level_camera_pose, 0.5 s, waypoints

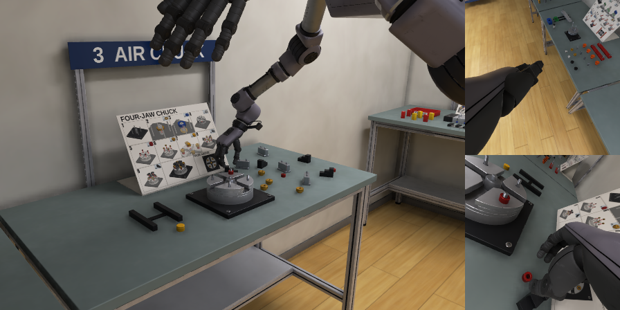R -11 495 1478, 0 100 0, -84 0 -55, 38, tips 15 20 124, 23 73 126, 5 73 125, -11 40 66, -27 38 60. L -19 8 562, -6 87 50, 64 -35 69, 29, tips 55 -104 74, 30 -143 97, 5 -154 102, -20 -144 98, -43 -119 90. Base. Camera 1410, 0 30 95, 100 -1 0
R497624619500600500416500445038t500500500i500500500m500500500r500500500l500500500 L495502390494587550564465569029t500500500i500500500m500500500r500500500l500500500 B500500500

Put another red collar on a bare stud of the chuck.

R497632620500600500416500446028t500505500i499494499m500495500 Li500500501l499497496
